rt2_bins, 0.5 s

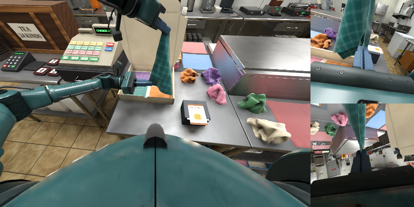R 497 -33 379, 47 -67 -57, 82 57 0, 2. L 483 26 169, -3 -100 0, -100 3 0, 2. Base. Head 0 52. Camera 104 0 495, 62 0 -79, 0 -100 0

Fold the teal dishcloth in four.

0 118 127 120 152 135 114 255 121 139 138 157 126 128 255 128 128 128 128 128
